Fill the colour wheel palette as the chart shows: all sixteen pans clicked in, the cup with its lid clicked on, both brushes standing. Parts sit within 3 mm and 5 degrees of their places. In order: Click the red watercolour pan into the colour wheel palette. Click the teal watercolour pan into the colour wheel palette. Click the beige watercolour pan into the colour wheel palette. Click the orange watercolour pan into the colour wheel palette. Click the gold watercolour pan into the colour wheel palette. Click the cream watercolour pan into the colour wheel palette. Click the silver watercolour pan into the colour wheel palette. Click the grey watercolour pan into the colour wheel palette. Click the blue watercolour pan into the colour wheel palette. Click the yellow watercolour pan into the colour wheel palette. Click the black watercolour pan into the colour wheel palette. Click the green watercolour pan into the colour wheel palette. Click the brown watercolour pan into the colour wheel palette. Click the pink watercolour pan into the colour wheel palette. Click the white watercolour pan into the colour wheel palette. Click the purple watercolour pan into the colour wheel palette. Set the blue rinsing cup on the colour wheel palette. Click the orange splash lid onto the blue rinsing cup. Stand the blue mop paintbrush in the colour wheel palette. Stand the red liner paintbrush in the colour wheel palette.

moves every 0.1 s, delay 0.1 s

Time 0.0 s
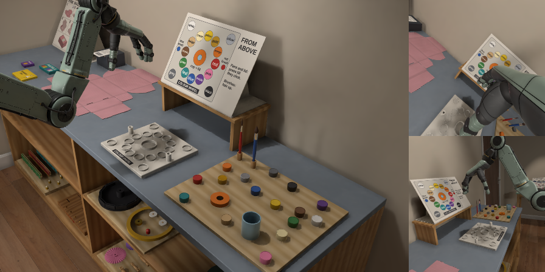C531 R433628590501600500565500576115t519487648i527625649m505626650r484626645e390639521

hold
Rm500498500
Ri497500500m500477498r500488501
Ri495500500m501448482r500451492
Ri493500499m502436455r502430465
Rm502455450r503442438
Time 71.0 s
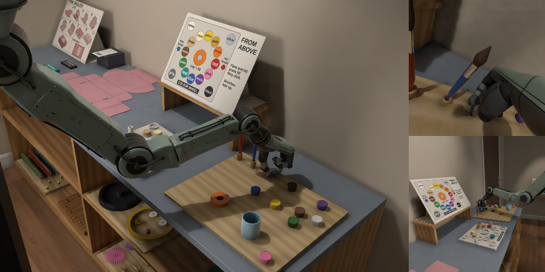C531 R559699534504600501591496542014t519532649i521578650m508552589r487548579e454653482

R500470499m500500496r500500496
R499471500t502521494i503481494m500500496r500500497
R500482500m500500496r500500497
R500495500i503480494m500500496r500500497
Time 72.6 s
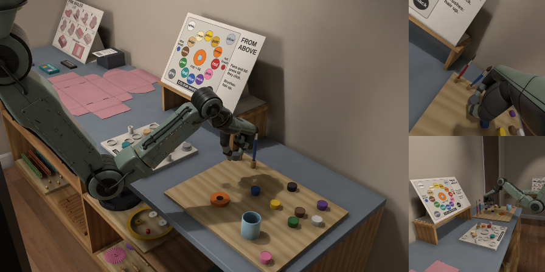C531 R523680530505600503578494562013t520533648i521577650m508554575r486552567e435666474

R439502528499489502500
R439502525500488502500
R439502523500488501500
R439501523500488501500
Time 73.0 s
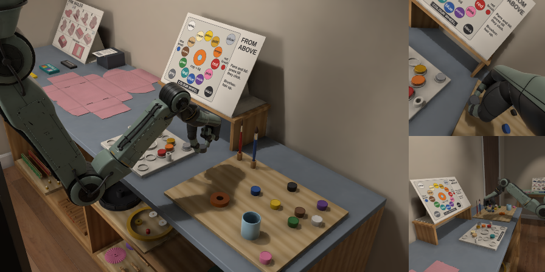C531 R496681541504600503567495574013t520533648i521577650m508554575r486552567e420671473

R438501524500488502500
R438502524500488502500
R439503523501488501500
R440503525501488501500
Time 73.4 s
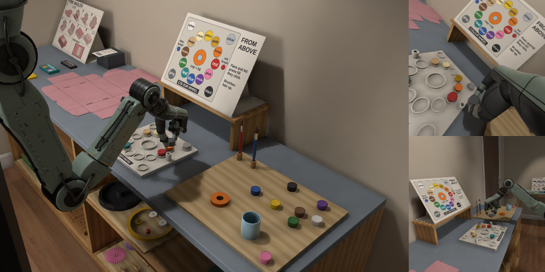C531 R469682550504600503553496585013t520533648i521577650m508554575r486552567e409674470

R440503528500489501500
R440502530500490501500
R438502531501490502500
R439502530501488502500
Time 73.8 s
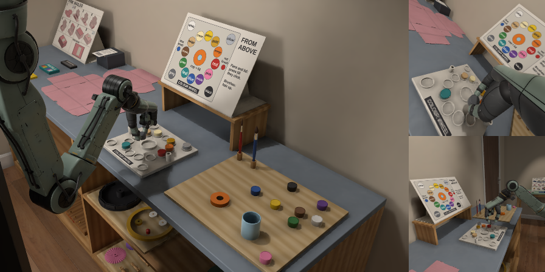C531 R443683562503600503538496592013t520533648i521577650m508554575r486552567e402675468

R442502529500487501500
R451506527500489501500
R462511523501492501500
R476514514501494501500
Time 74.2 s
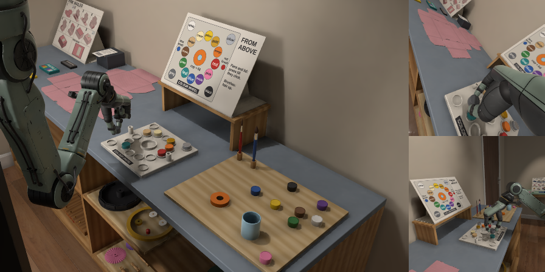C531 R419685573503600503523496597013t520533648i521577650m508554575r486552567e399674471

R489516506
R496511501501498502500
R499504500501499501500
hold
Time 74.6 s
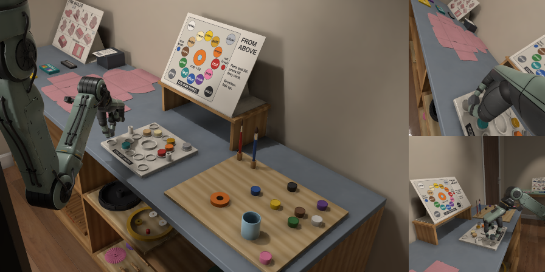C531 R414690576501600504518496598013t520533648i521577650m508554575r486552567e398675470

hold
hold
R500506501
R500513501
R499514500
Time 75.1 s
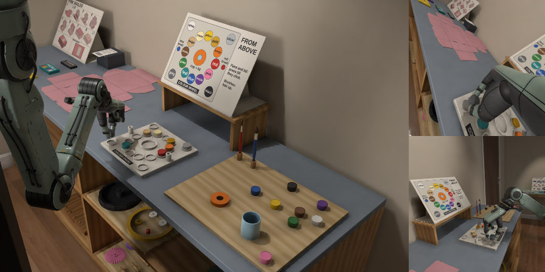C531 R415691576501600504518495598013t520533648i521577650m508554575r486552567e398675469

R499511499
R499509499
R500508500
R499507500
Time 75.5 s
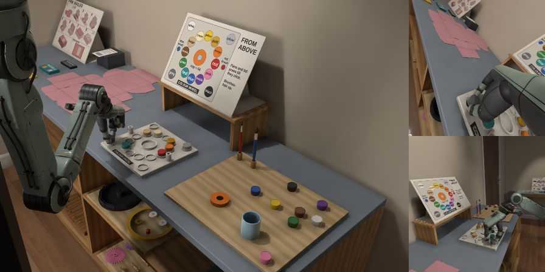C531 R414696576501600504518496598013t520533648i521577650m508554575r486552567e397675467

R499506499
R500505499
R500505500
R500504500
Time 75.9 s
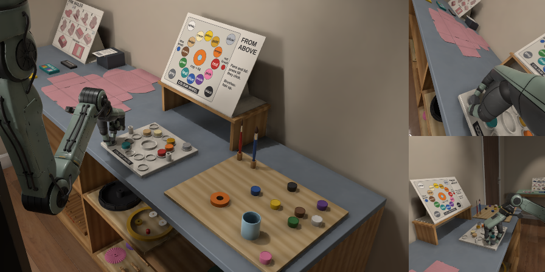C531 R414699576501600505518495598013t519534648i520577650m508554575r486552567e397675465

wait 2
R500502500t501509498i501491498
R500500500t500501500i500499500
R500499500t500499500i500501500
R500498500
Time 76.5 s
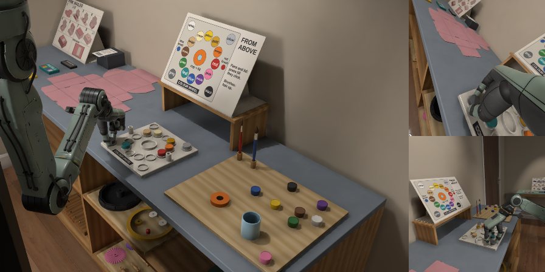C531 R414699576501600504518495598014t519533648i520578650m508554575r486552567e397675466

Rt500499500i500501500
R500497500
R500488500t500497500i499503500
R501479499t500499500i500501500
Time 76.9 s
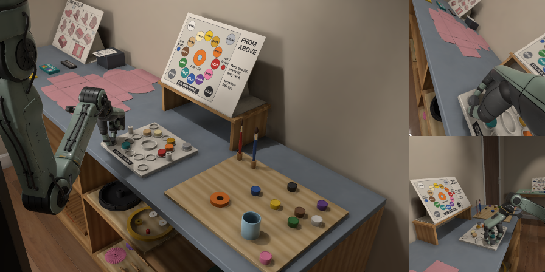C531 R414698576501600504518496598017t519531649i520580650m508554575r486552567e397675466

R508477496500501500500t500497500i499504500m500499503r500499503
R517479491500503500500m500499507r501497507
R533483481500503500500m500500507r501497508
R547487473499503500500m500500504r500498507
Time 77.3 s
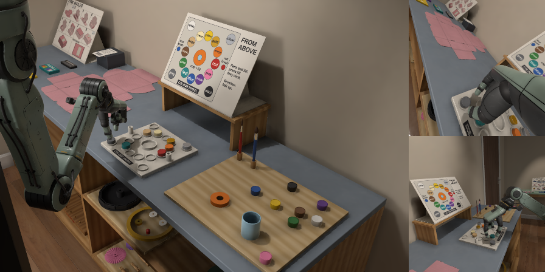C531 R418689574502600505521495598021t519528649i520584650m508553579r486550570e398675469

R553490469499508500500m500498505r500500505
R555493468500514500500m500498505r500500504
R557496466499519500500m500500506
R558498467499520500500m500500503
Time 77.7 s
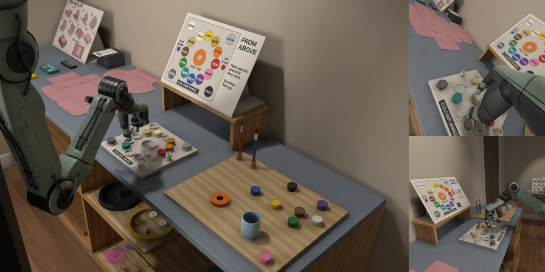C531 R441684562501600505532495594021t519528649i519585650m508551586r487548578e401675466

R558497469499519499500m500501502
R557496471499517499500
R557496470499515499500
R559497468499514499500
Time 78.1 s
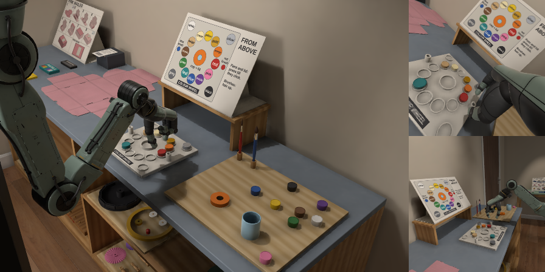C531 R466683548502600504557496582022t519528649i519585650m508552589r487548580e405675467

R558500469499514499500
R557502470499514499500
R556500469499516499500
R556498468499518498500
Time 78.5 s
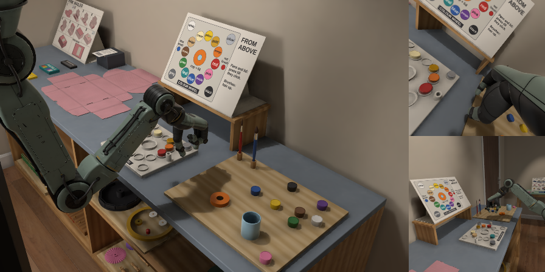C531 R492682535502600503573496568022t519528649i519585650m508552589r487548580e414673469

R557499468500520498500
R557502469500521499500
R557504470499516499500
R555505470499510499500
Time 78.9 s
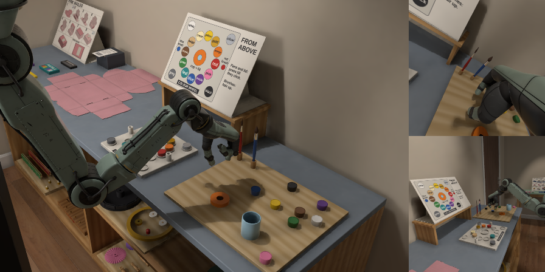C531 R517682521503600502590496544022t519528649i519585650m508552589r487548580e425670471

R549507473499506499500
R539509478500503498500
R526511486500502498500
R513512494500502499500
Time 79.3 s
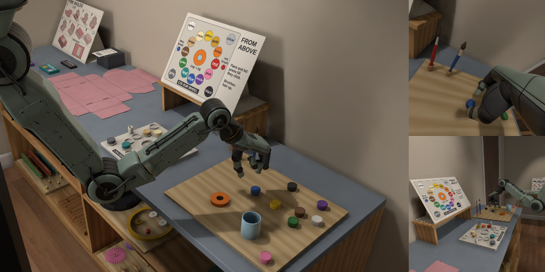C531 R539685510503600501594497535022t519528649i519585650m508552589r487548580e437666470

R505508499
hold
hold
hold
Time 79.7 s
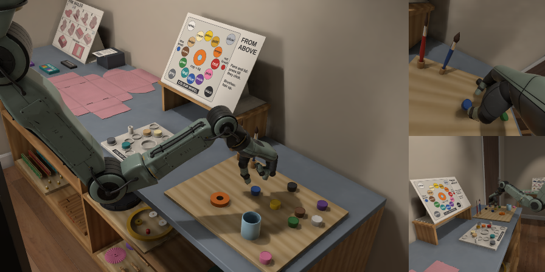C531 R542689508504600501594496534022t519528649i519585650m508552589r487548580e438665469

hold
R501511501
R501522502
R500525502
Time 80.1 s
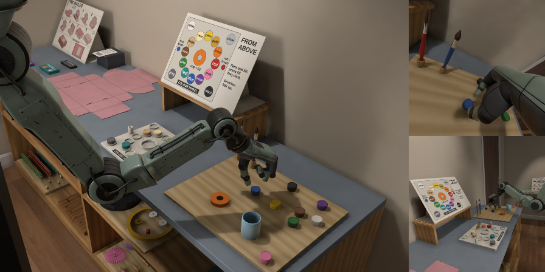C531 R542692509504600501594496534022t519528649i519585650m508552589r487548580e437665469

R500521502t501501500i501496499
R500513501t500505500i501493500
R501505500
Rt500504500i500495500
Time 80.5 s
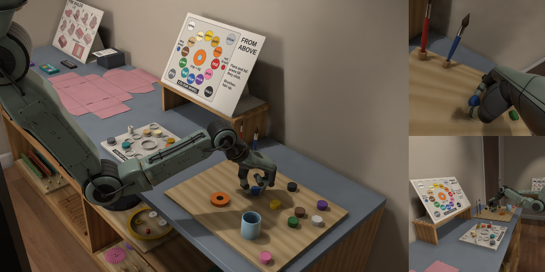C531 R542700509504600501594496534017t519530649i520580650m508552589r487548580e435667469

Rt500499500i500498500
Rt501507499i501491498m500500499r500500499
R500498500t501515496i502484495m500500496r500500496
R499488500t502521494i503480493
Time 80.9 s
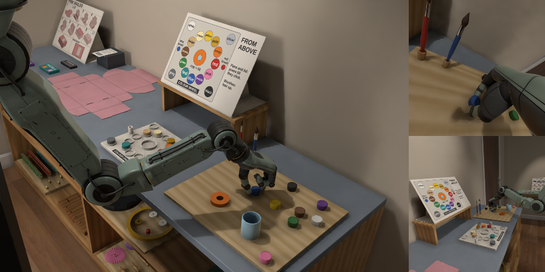C531 R543700509504600501594496533014t519532649i521577650m508552589r487548579e435667469

R499477499t502520494i503482494m500500496r500500496
R500470499t502520494i503481494m500500496r500500497
R501470500m500500496r500500497
R500481500t502520495m500500496r500501497
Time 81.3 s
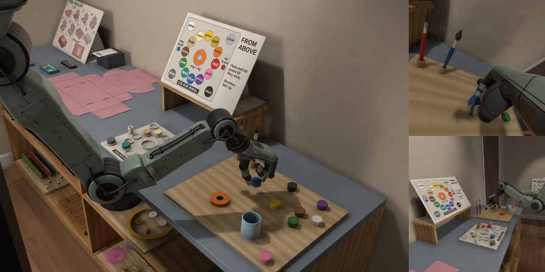C531 R543689509504600501594495533013t519533648i521576650m508553583r487548574e437666469

R500494500
Rm500500496r500501497
hold
R498499501t502518495i503483495m500501497r500501497
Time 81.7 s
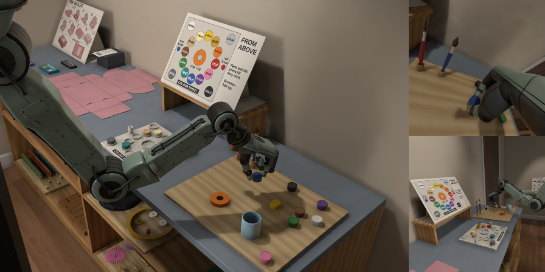C531 R543686509504600501594496533013t519533648i521576650m509553578r487549570e439665470

R491494504500499500500t502517495
R480489509500498500500t502517496r500501498
R465489518500498500500i502484495m500501499r500502499
R451492525499496500500t502516496
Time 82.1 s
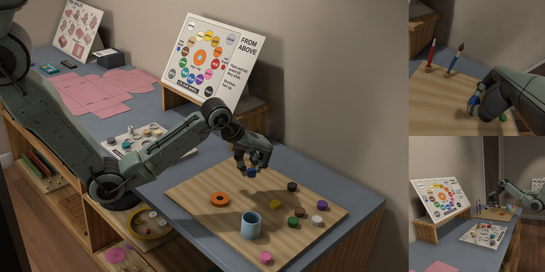C531 R536683512504600502594495535013t519533648i521577650m509554576r487551568e437666470

R445495529499489500500
R444497530500482501500
R442500530500480501500
R439501530500481501500
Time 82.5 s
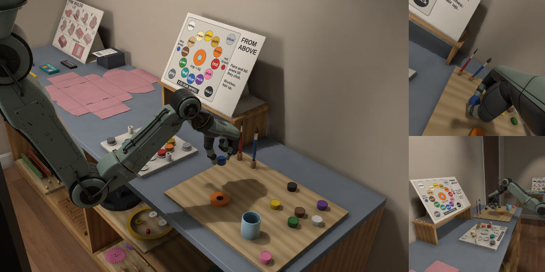C531 R512681524505600501585495552014t519533648i521577650m509554576r487552567e424670470

R436501531501483501500
R434501531501484501500
R436502530500484501500
R439503530500484502500
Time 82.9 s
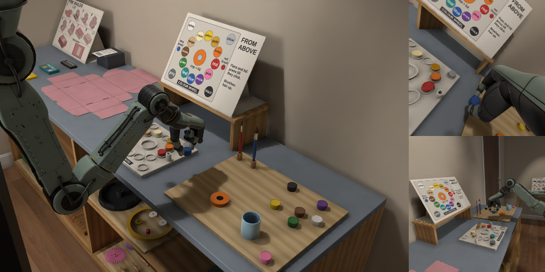C531 R483681537505600503569495572014t519533648i521577650m509554576r487552567e410674467

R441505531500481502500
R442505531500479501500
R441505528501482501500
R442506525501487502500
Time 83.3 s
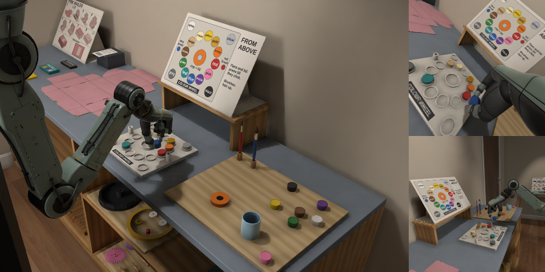C531 R457683550504600503546496588014t519533648i521577650m509554576r487552567e402675464

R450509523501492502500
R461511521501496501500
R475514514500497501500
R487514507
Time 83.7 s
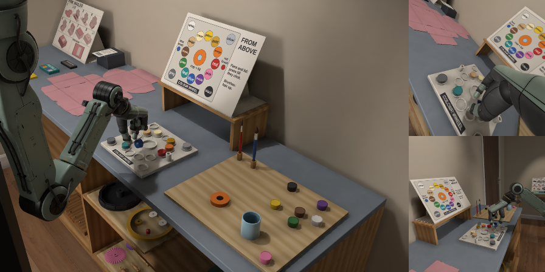C531 R437687559503600503537496593000t521543646i522565647m509554576r487552567e398675461

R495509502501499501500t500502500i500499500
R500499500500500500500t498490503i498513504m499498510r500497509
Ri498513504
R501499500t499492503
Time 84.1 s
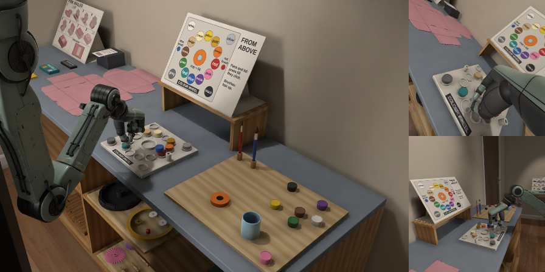C531 R435689559503600503536496593000t520542647i522570648m508552581r487550572e397676460

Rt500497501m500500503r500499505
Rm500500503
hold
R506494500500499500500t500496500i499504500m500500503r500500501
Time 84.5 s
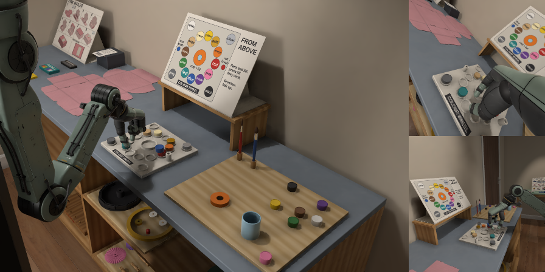C531 R435690559503600503536496593008t520537648i521576650m508552587r487548579e397676460

R515487500500498500500t500492500i499507500
R530483499500495500500t500492500i499508500
R543483497500492500500
R546486497500491501500
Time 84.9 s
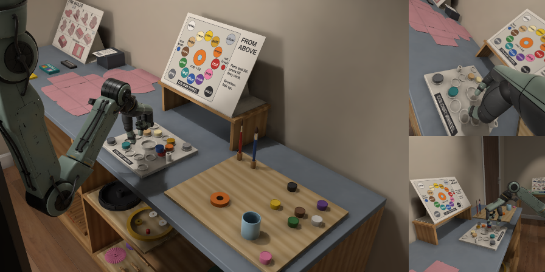C531 R444684559502600503530496595019t519529648i520583650m508552589r487548580e400675465

R542491497500491501500
R531498498500493500500
R517507499
R506509499500499499500
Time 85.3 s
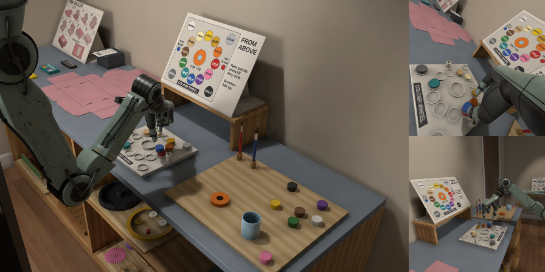C531 R461681559501600504519496598021t519528648i520585650m508552589r487548580e411673474

hold
hold
R500500500
hold
hold
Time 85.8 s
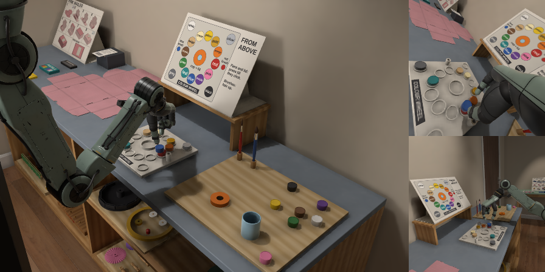C531 R461683558502600504518496598021t519528648i520585650m508552589r487548580e411673473

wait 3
R499500500
hold
hold
R500501500
R500511499
R500522499
R500524499
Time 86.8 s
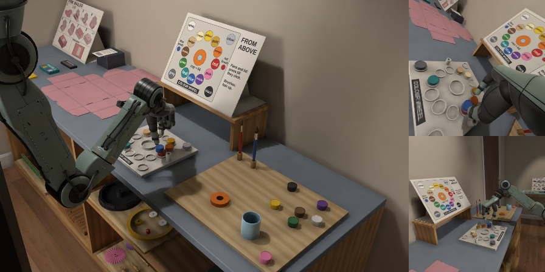C531 R461685558502600504518496598021t519528648i520585650m508552589r487548580e410673472

R500520500t500502500i500498500
R500513500t500505500i500495500
R500506500
Rt500504500i500495500
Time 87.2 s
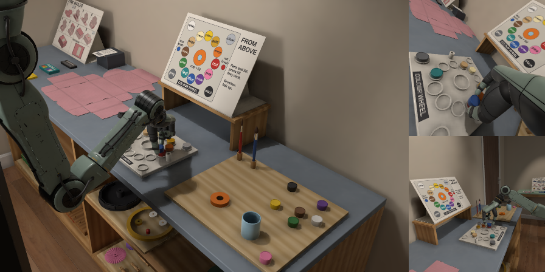C531 R461694558501600504518496598018t520530648i520583650m508552589r487548580e407674469

Rt500503500i501495500
Ri500496499
R499498500t501510497i502489497m500500497r500500497
R499487500t502518495i503483495m500500496r500500496
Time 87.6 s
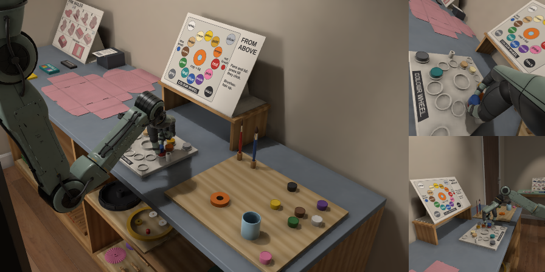C531 R461694558502600504518496598014t520533649i521579650m508552589r487548580e407674469

R500476500t502519494i503482494
R500470499t502520494i503481494m500500496r500500497
R500471498t502519495i502481494m500500496r500500497
R501481499m500500496r500500497
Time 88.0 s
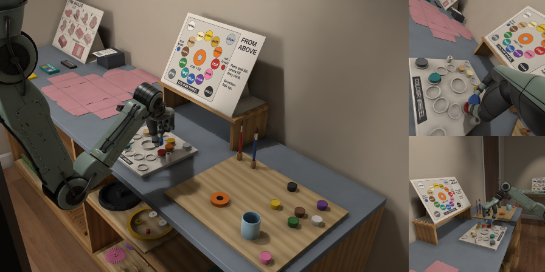C531 R461686558502600504518496598012t520534648i521578650m508552585r487548575e410673472

Rm500500496r500501497
Rm500500496r500501497
hold
R498500500m500501497r500501497
